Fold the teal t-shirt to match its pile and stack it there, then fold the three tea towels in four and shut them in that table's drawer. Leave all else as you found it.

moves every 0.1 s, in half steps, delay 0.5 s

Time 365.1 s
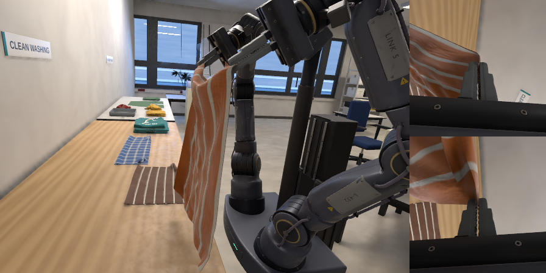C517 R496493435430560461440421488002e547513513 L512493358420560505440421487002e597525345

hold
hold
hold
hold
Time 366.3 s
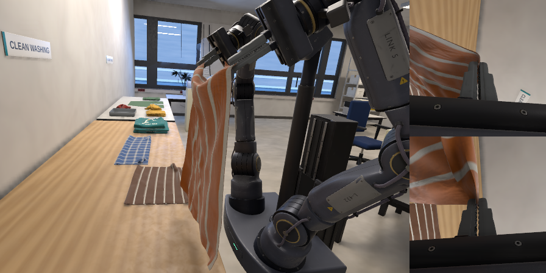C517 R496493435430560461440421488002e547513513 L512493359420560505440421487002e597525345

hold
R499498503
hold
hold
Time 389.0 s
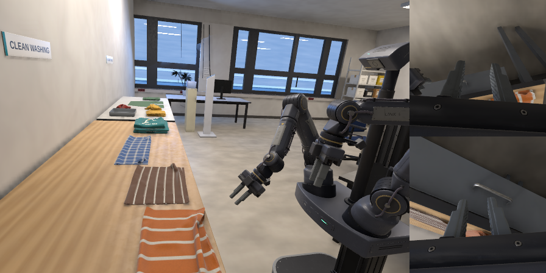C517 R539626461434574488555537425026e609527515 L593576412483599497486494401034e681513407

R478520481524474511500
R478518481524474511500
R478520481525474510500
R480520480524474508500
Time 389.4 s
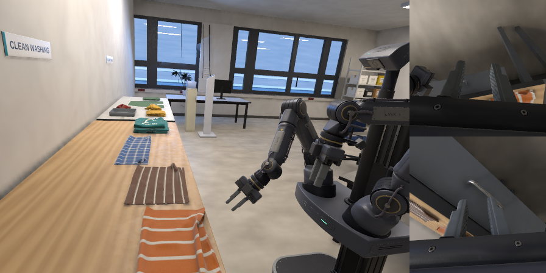C517 R535631457431572488565553445026e606531508 L593576412483599497486494401034e681513407

R478522481525474510500
R477522482525474510500
R478522481525474510500
R479520478525474510500
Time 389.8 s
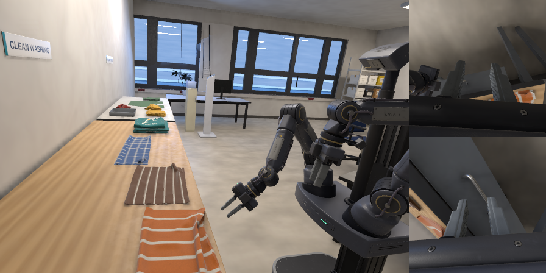C517 R530635452428569488568566469026e603536502 L593576412483599497486494401034e681513407

R485516484519480507500
R489510490512488504500
R494504499505494504500
hold
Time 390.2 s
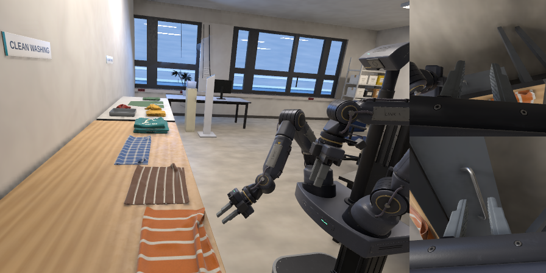C517 R525640448426566487567574495026e601541496 L593576412483599497486494401034e681513407

hold
R501498502
R500500500
R496504500
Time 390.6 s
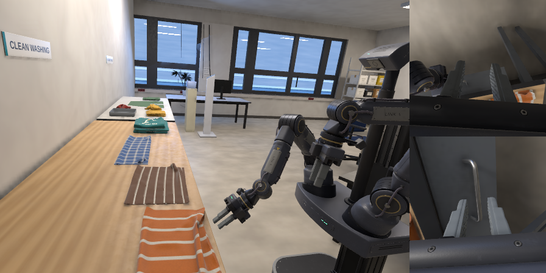C517 R522644445425565485563576512026e600546492 L593576412483599497486494401034e681513407

R488510500
R478518500
R472524497
R472526497
R473524498500500500500
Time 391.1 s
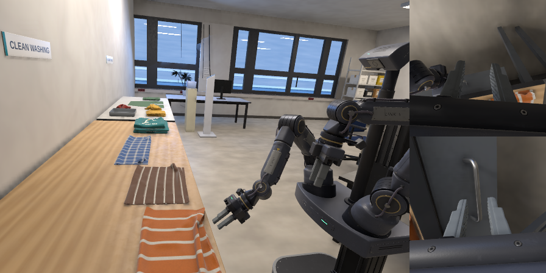C517 R522644444425564485563577513026e600547491 L593576412483599497486494401034e681513407

R480518498
R486514497
hold
hold
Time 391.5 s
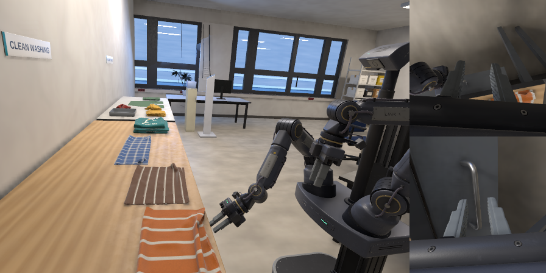C517 R517648444425564485563577513026e597551490 L593576412483599497486494401034e681513407

R501498502
R501498502500500500474
hold
hold
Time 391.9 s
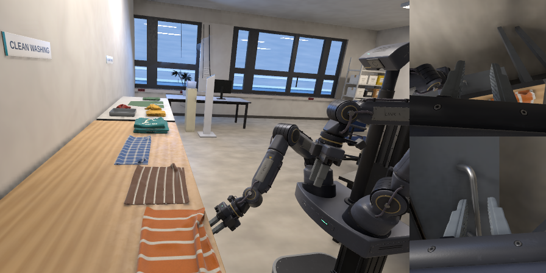C517 R513652443425564485563577513026e595556489 L593576412483599497486494401034e681513406

hold
hold
hold
hold
hold
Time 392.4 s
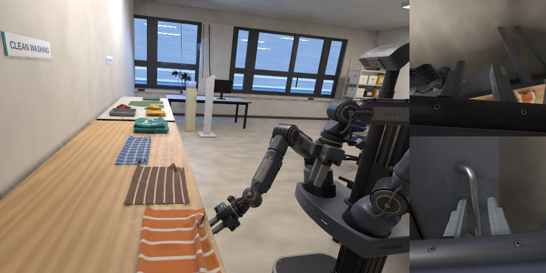C517 R513652443425564485563577513026e595557489 L593576412483599497486494401034e681513406

R507504503
R509504504
R514504503
R519504504
R525504505
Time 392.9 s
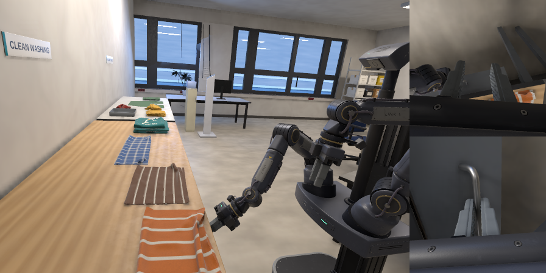C517 R513652443425564485563577513008e595557489 L593576412483599497486494401034e681513407

R530504507
R534506509
R539504509
R541504509
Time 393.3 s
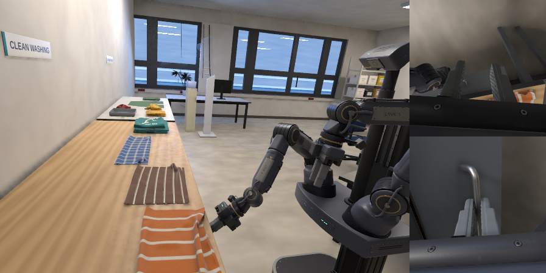C517 R514652443424564485562577513008e595556489 L593576412483599497486494401034e681513407

R539504509
R528504506
hold
hold
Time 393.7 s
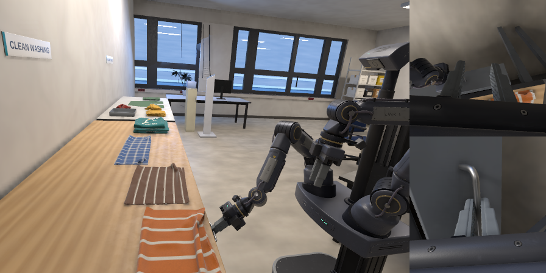C517 R519652444424563485562577513008e596554490 L593576412483599497486494401034e681513407

hold
R518504505
R534502509
R555500512
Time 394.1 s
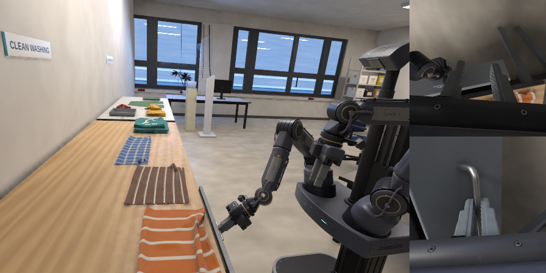C517 R525652445424563485562577513008e598551490 L593576412483599497486494401034e681513407

R566498515
R572498516
R569500515
R567500516
R567500516
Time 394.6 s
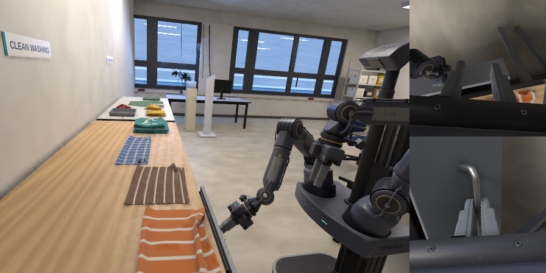C517 R528652446424564485562577513008e598550490 L593576412483599497486494401034e681513407

R568500518
R570500517
R572500516
R566498515
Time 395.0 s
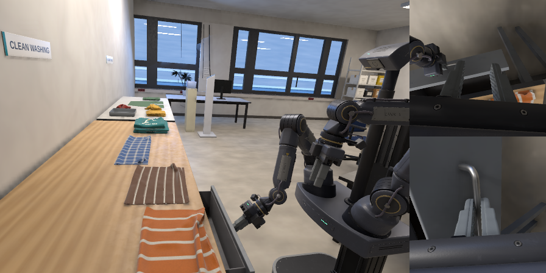C517 R543652449425564485563577513008e602544491 L593576412483599497486495401034e681513406

R551498513e519490488
R535498511
R519498507
hold
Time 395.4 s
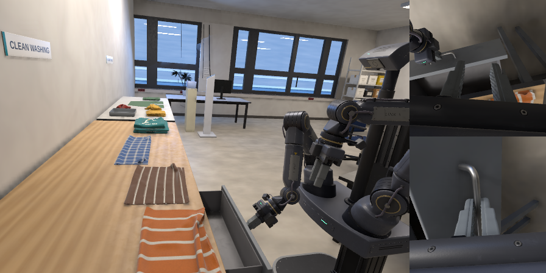C517 R555652451425564485563577513008e605542490 L593576412483599497486495401034e681513407

hold
R508498505
R513498506
R519498507
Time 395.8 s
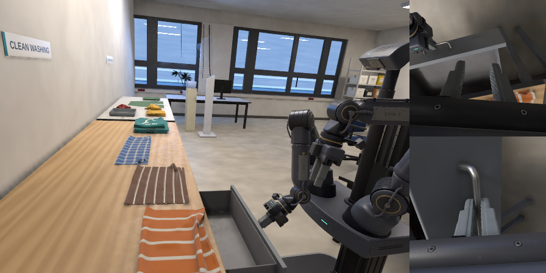C517 R566652453425564485563577513008e608540488 L593576412483599497486495401034e681513407

R519498507
R516498506
R513498506
R510498505
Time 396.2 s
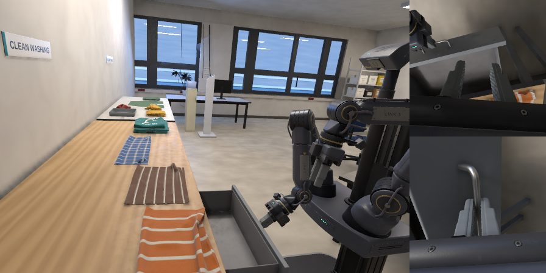C517 R568652454425564485563577513008e609540488 L593576412483599497486494401034e681513407

hold
hold
hold
R508500505
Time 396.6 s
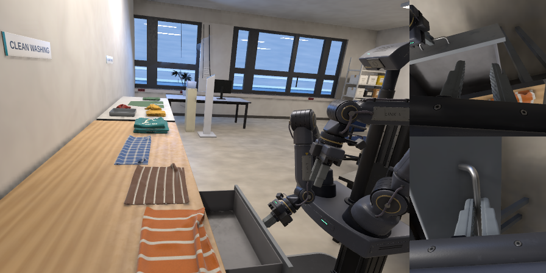C517 R571652454425564485563577513008e610540487 L593576412483599497486494401034e681513407

R513500506
R519500507
R518500505
R518500505
R516500506
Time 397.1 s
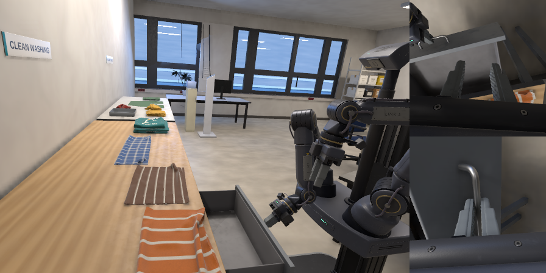C517 R572652454425564485563577513008e610540487 L593576412483599497486494401034e681513407

R512500504
hold
hold
hold
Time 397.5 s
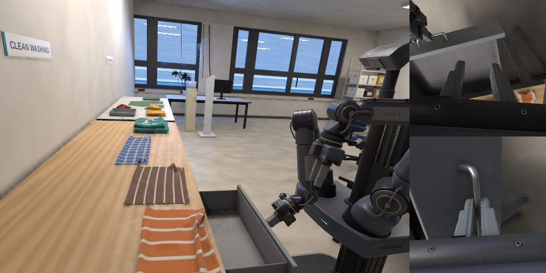C517 R575652455425564485563577513008e611540486 L593576412483599497486494401034e681513407

R508500505
R516500506
R521500508
R520500509
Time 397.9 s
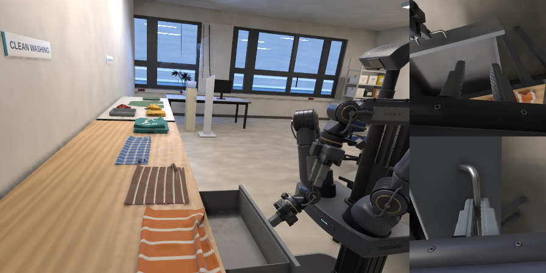C517 R577652455425564485563577513008e611540486 L593576412483599497486494401034e681513407

R517500508
R513500506
R509500506
hold
R503500505
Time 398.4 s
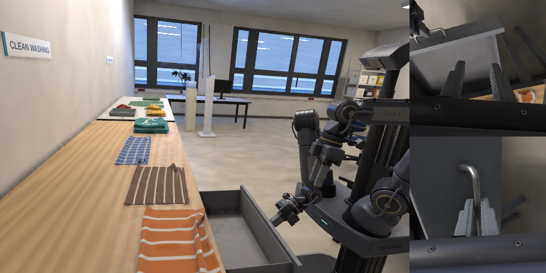C517 R579652456425564485563577513008e612540485 L593576412483599497486494401034e681513407

hold
hold
R509498506
R517498508
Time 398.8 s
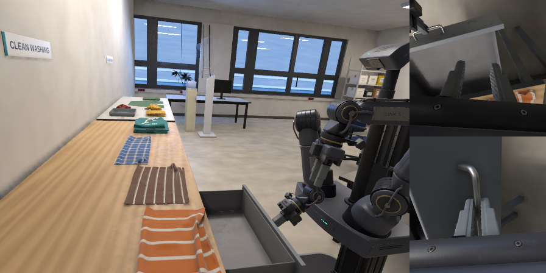C517 R581652456425564485563577513008e613539484 L593576412483599497486494401034e681513407

R520498509
R520498509
R517498508
R514498507
R509498506
hold
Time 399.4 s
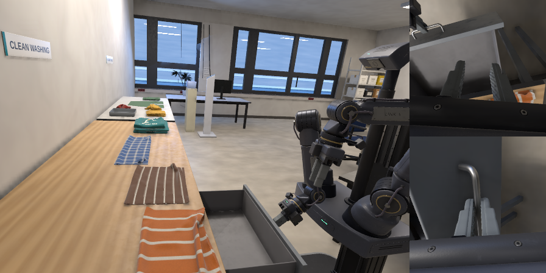C517 R583652457425564485563577513008e614539484 L593576412483599497486494401034e681513407

R503498505
hold
R503498505
R509498506
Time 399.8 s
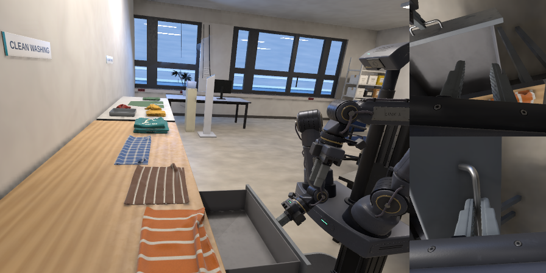C517 R586652457425564485563577513008e615539483 L593576412483599497486494401034e681513407

R516498506
R520500509
R517500508
R517500508
R515498509
hold
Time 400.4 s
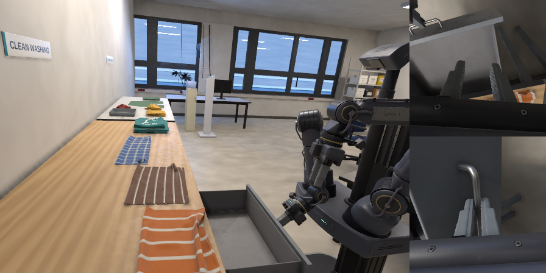C517 R587652457425564485563577513008e615539483 L593576412483599497486494401034e681513407

R504498507
hold
hold
R509498506
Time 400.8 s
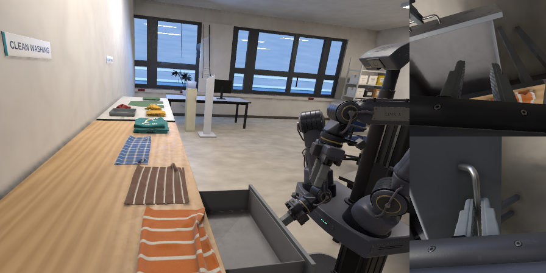C517 R590652458425564485563577513008e616540481 L593576412483599497486494401034e681513407

R514498507
R520498509
R517498508
R512498507
R506498506
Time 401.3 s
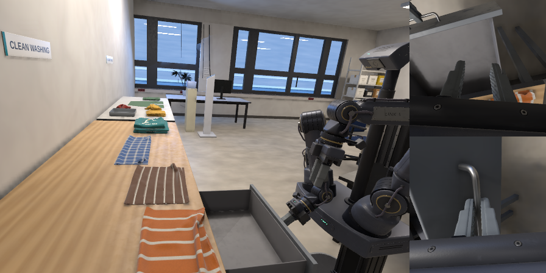C517 R592652458425564485563577513008e617539481 L593576412483599497486494401034e681513407

hold
hold
R509498506
R517498508
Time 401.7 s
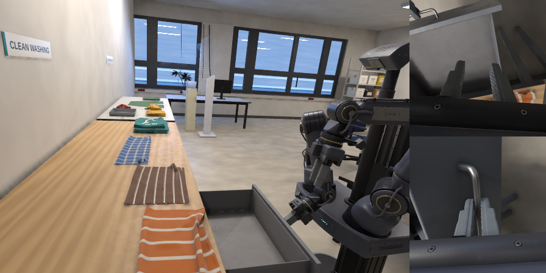C517 R595652459425564485563577513008e618540480 L593576412483599497486494401034e681513407

R520500509
R517500508
R512500507
hold
hold
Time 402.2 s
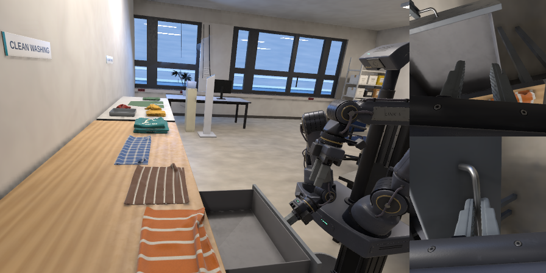C517 R595652459425564485563577513008e619540479 L593576412483599497486494401034e681513407

hold
R502500506500502500518
hold
hold
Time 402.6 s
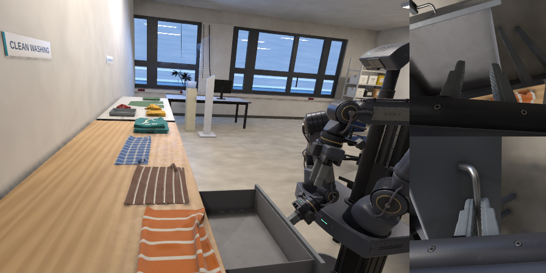C517 R598652460425564485563577513008e620540478 L593576412483599497486494401034e681513407

hold
R503500501500500500500
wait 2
R500498500
R504496502e508494502
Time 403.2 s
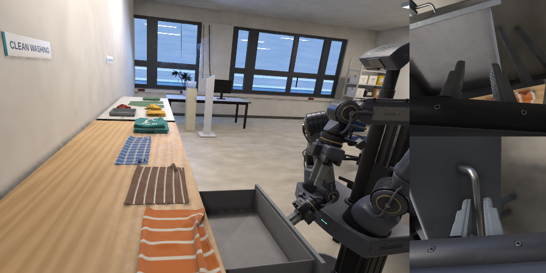C517 R599652460425564485563577513022e620540478 L593576412483599497486494401034e681513407

R509490504e514490503
R517486504
R518484503
R517474504
R511454502 L500500504
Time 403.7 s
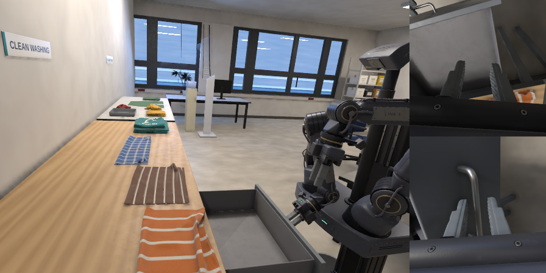C517 R599652460425564485563577513026e620540478 L593576412483599497486494401034e681513407

R507430503 L501504509
R502412503 L499506513
R502418503498504497505 L497506514500500500505
R503438505494512490500 L497506514
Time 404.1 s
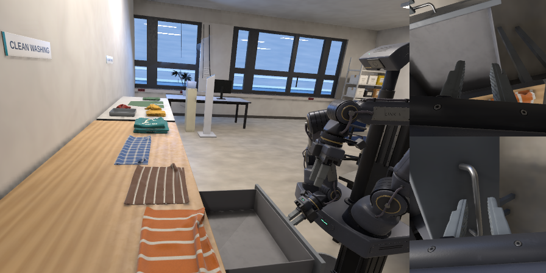C517 R601650461425564485563577513026e623538478 L593576412483599497486494401034e681513407

R502454506489520486504 L497508514501500497500
R496462509486524483500 L498508515
R491464513486524483500 L496508517
R489466519484524482500 L496510519
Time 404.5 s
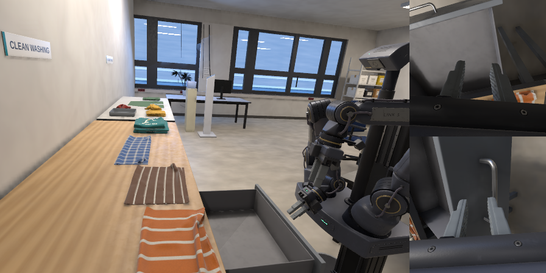C517 R603637461425564485563577513026e627527491 L593577413483599497486494401034e681513407

R488470522484524482505 L496510519499500498500
R486472526485524481500 L495510522
R483474525486524483507 L494510520
R481476529486524483500 L495512522502500499500
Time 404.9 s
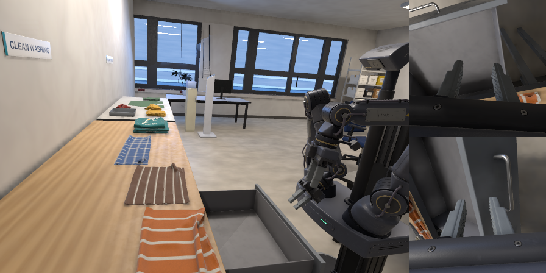C517 R603626462430570489571571500030e629518507 L592578415485599497486495401039e679513409

R480480532486524483500 L494514520502500499504
R480484532485524481500 L492514521501500497500
R478486533485526481505 L492514521
R477486534485524481500 L493514523
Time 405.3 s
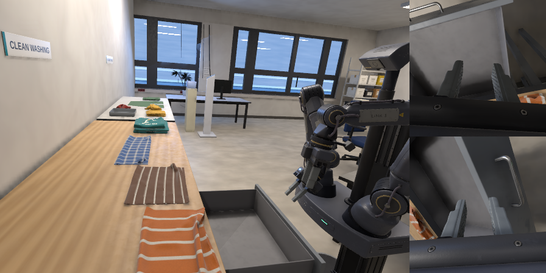C517 R600620466438578493578560480030e629515521 L591581419485599497486495401039e676512411

R478488536486524483500 L495516525
R479492535486524483500 L493516526500500500500
R479496535488526484504 L491518527501500497500
R478498536490528485500 L491518527
